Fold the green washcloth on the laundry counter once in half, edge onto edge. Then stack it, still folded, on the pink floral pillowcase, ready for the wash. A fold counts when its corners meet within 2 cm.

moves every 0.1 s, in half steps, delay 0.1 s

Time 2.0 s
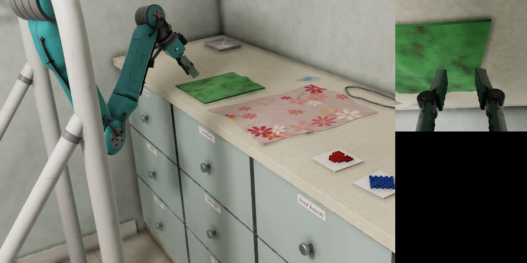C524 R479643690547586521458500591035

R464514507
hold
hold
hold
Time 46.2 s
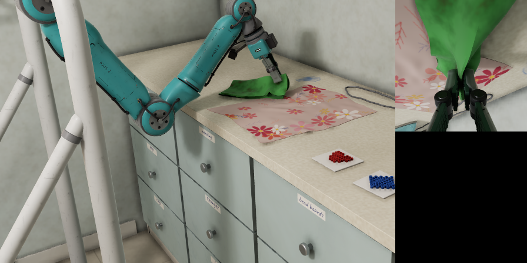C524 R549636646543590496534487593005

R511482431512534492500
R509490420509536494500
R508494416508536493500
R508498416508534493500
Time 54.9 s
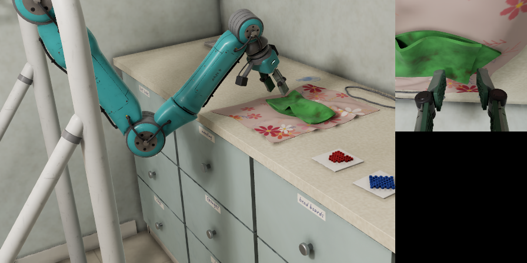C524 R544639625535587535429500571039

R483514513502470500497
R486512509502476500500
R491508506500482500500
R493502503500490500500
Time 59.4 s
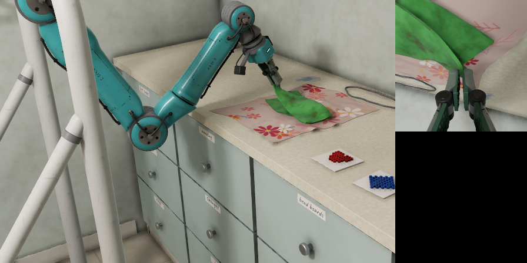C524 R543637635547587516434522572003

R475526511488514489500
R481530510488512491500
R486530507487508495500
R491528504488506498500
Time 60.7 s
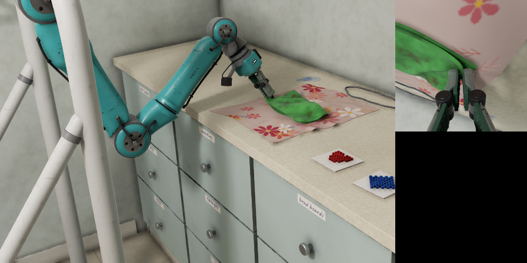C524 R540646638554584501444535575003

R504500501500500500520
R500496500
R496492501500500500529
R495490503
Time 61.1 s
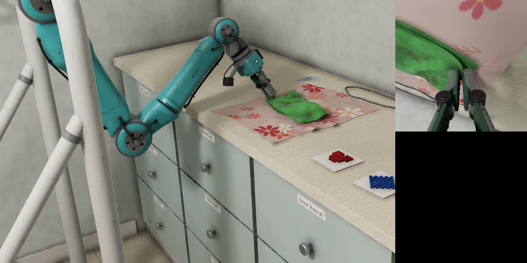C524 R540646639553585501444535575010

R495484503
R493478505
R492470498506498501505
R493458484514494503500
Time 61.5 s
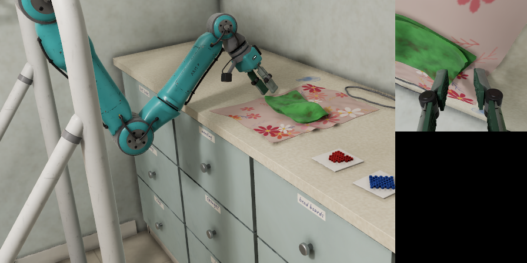C524 R539642639553585503443533575037

R497458467522492503507
R498472451524490501500
R502486433524490501508
R508496416522490501500
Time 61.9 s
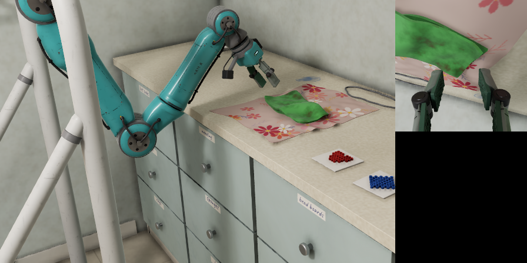C524 R539636629551583521437520575051

R512502404520490500507
R514504403518490500500
R520508404516490499506
R526512405517490497500
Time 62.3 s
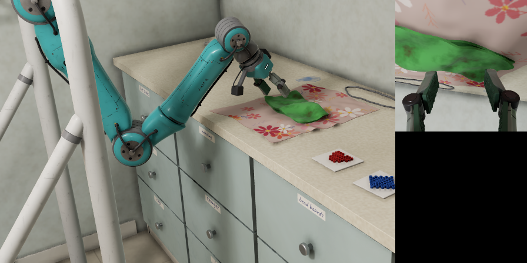C524 R543637608549579537431509572063

R529518410517490497505
R530526416517490497500
R525528430515492497500
R519522447511494496500
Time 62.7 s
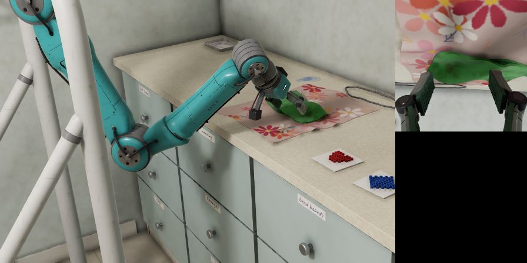C524 R550643589546573551426501567068

R513512468
R505504487
R498500498500500500500
hold
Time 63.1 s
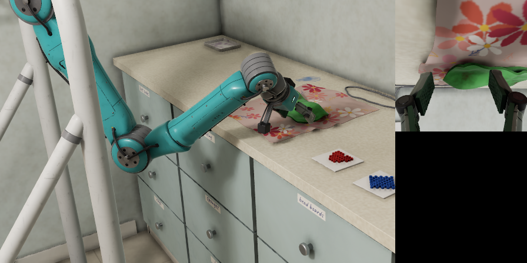C524 R552645585546571553425500566068

hold
hold
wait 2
R497498503
hold
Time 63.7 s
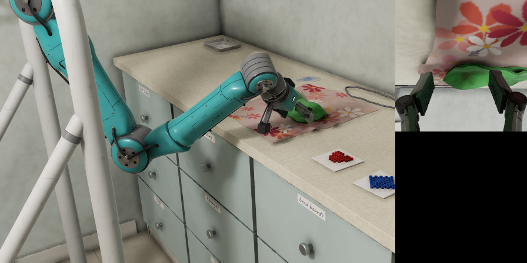C524 R552645585546571553425500566068

hold
hold
R500492502498508502497
R501488504493518505492
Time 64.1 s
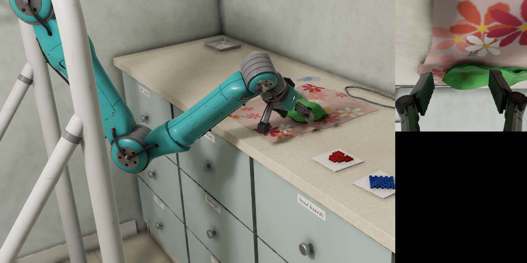C524 R552645586547572551427500568068

R501486504492524509500
R501484506492528509487
R503484507492530510500
R502486509492532510490
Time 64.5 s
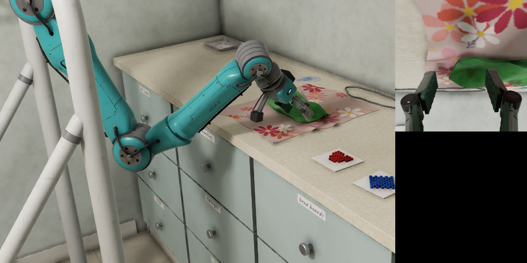C524 R553642587551578537442500582055

R503488507492532510500
R503490507494532511497
R503494507496532511500
R503496507496532511496
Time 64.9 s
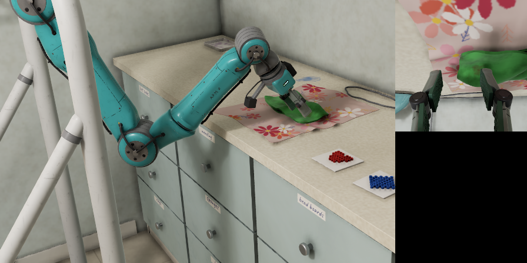C524 R554640589551584520464500593047

R503498507496532511500
R503500507496532511500
R503500505498532510500
R503500505500532510495
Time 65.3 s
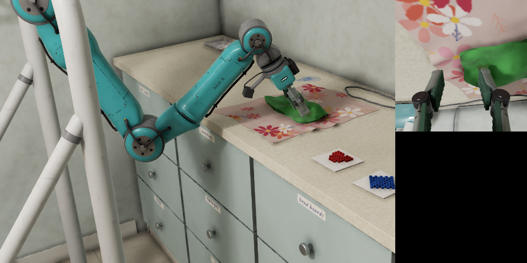C524 R555641590547588505488500599043

R503500507500532510500
R503502507500532510500
R503502507500532510500
R503504505500530508497
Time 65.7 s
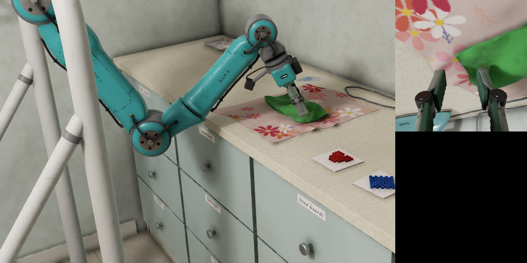C524 R556642591539592495513500599038

R503504505501524506500
R502502502501516504500
R500500500500508502500
hold
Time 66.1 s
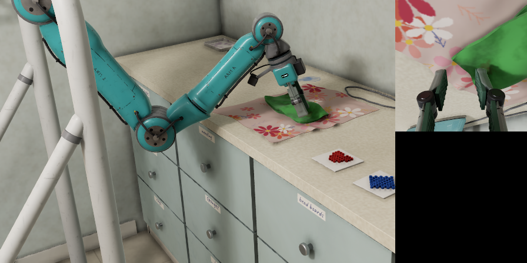C524 R557643592535593490527500596035

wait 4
R498498498
hold
hold
hold
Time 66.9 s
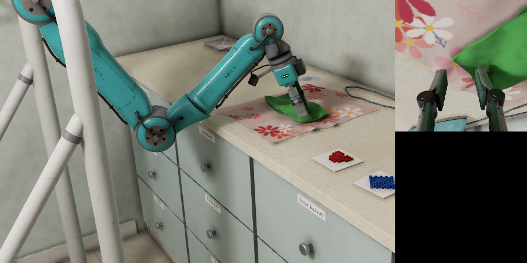C524 R557643592535593490526501596035

R496506501503502503500
R494516501503502505500
R494520501503500505500
R496520501503500505500
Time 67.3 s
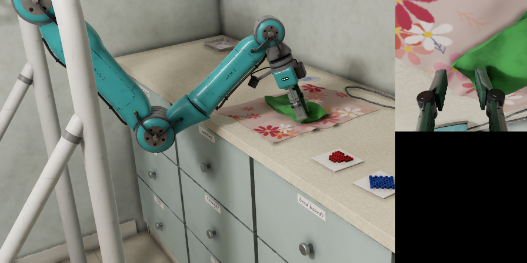C524 R556646592532594492527499596035

R498516500501500504500
R500512500500500502491
hold
R498500502500500500482
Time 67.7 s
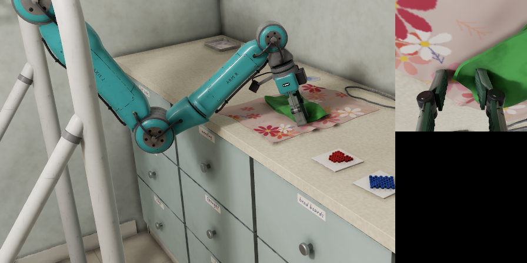C524 R556649592531595492527500596035

R499500504
R501500506500500500475
R500500508
R500500508500500500495
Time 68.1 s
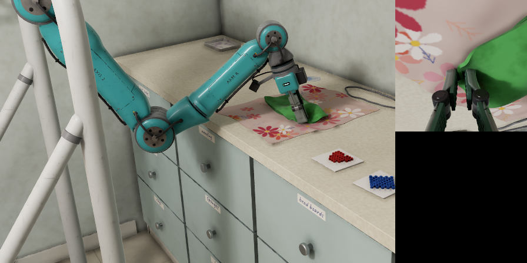C524 R556649594530595492527499596009

R500500510
R500498510
R500498508
R499500506
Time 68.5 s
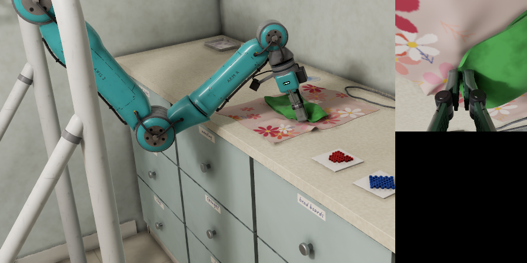C524 R557649595530595492527499596004

R499500504500500500490
hold
R498498500
hold
R498496500498500498500
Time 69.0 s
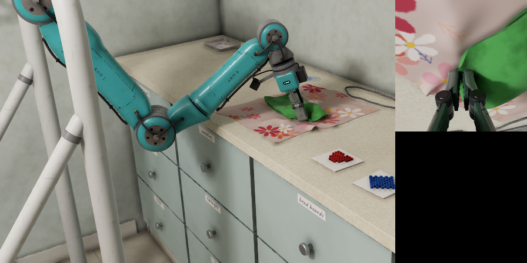C524 R557649596530595492527499596003

R500480502497500495500
R501460504498500491500
R507448508496500489500
R512448513496498491500
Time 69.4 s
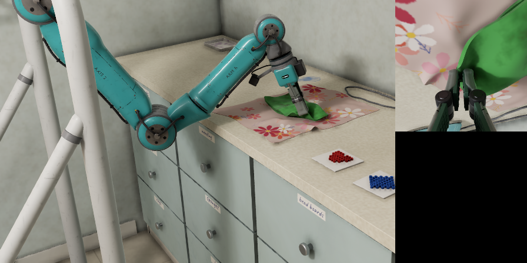C524 R558642597536593490527500596003

R517452518497496493500
R522456521499496494500
R526466522499496496500
R524472521
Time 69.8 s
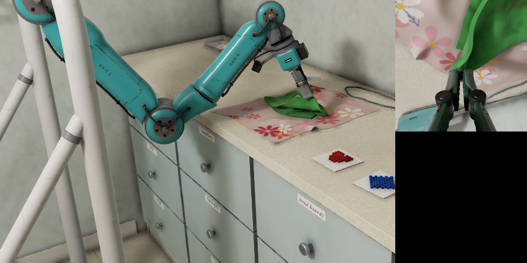C524 R563633601540591490524500597003

R512484513500498498500
hold
R498498500
hold
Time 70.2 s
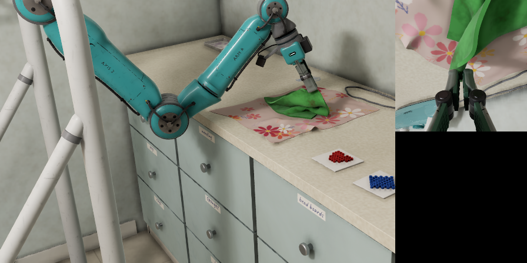C524 R565631603541591490523500597003

R497498497
R488504487506494499500
R478510477512488501500
R477518475518482502500
R477524481522478503500
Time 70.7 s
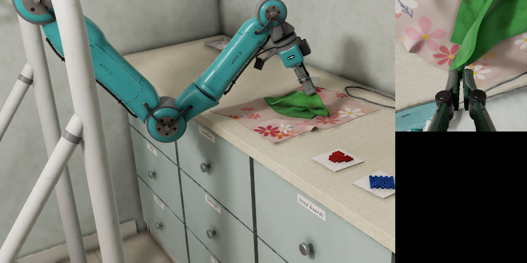C524 R562633600541591498517494598003

R484530488523476505500
R491532496521476507500
R501532506512478511500
R509530514501484513500
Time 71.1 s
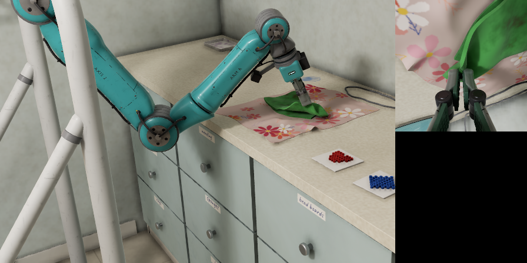C524 R559641598535592519500479598003

R514528519492492510500
R516524522484496509500
R510514519478500506500
R504508511477504503513
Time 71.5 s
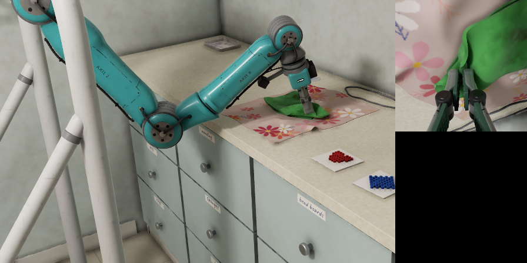C524 R563647602526596514496487599003

R501504504482504500500
R500502500488502499525
R499502494492502500500
R498502489496502499533
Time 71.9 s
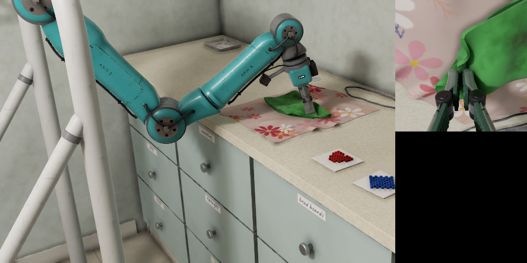C524 R563648603525597502498499600006

R499502487
R499500485
R499498487498500500500
R498498489
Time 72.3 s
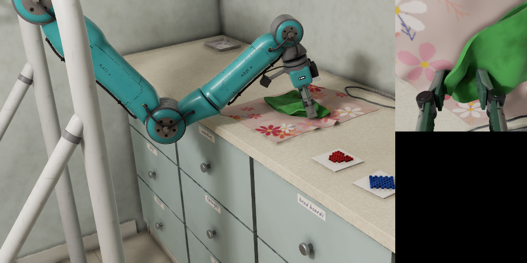C524 R563648601526597501499500600036

hold
hold
hold
R498502498504500501500
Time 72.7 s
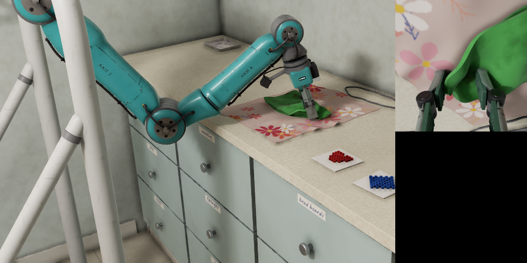C524 R563648600526597500499500600036

R498506498508500500500
R498508498510498500500
R498506498508498500490
R498504498504498499490
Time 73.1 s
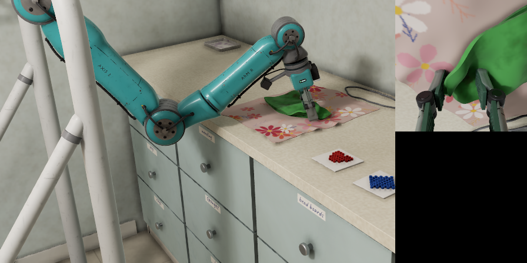C524 R563649599526596506498494600037

R498504502500500500490
R497504503
R497502505500500500490
R497504505500500500490
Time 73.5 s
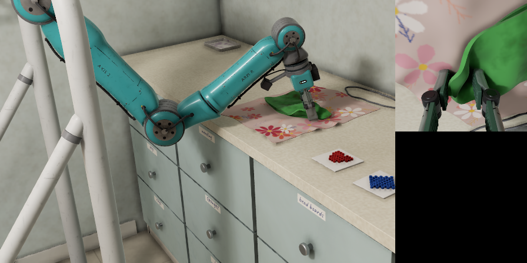C524 R563649600526596508498493600027

R498504508498500502490
R498502510498500502490
R498502508500500500491
R498502508500500500493
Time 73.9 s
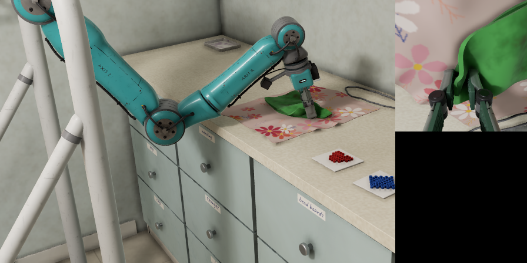C524 R563649602526596508498493600012

R497502505498500500495
hold
hold
R498502502
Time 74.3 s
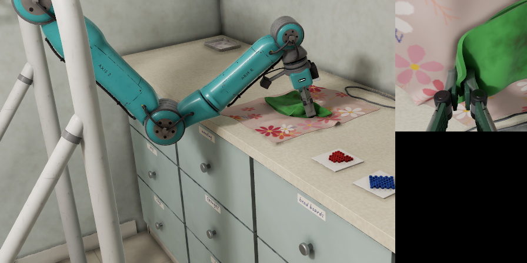C524 R563649603526596507498493600006

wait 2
R496492501500498498500
R496480501503498497500
R496474499505500495500
R495470497506502493500
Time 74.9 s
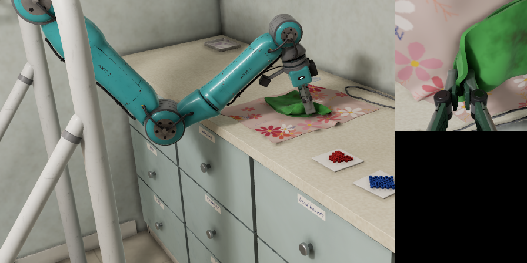C524 R563646603528595509497491600005

R491470492506506491500
R490476490508508491500
R491486492505506495500
hold
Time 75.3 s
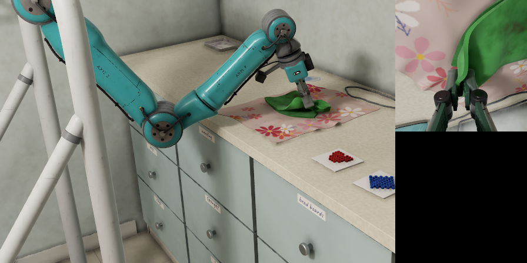C524 R562641601534593512501487599005

hold
hold
R503474505499508494500
R510454512497516487500
R516450522494522489500
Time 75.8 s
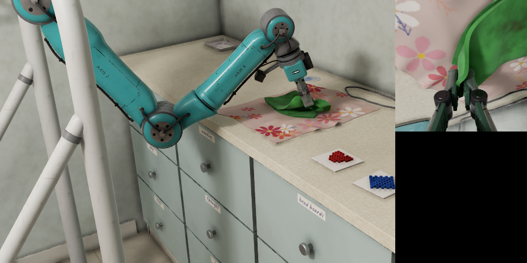C524 R562638602537592510504487599005

R522458531495528493500
R528468543497532497500
R532478550498532500500
R530494549498532502500
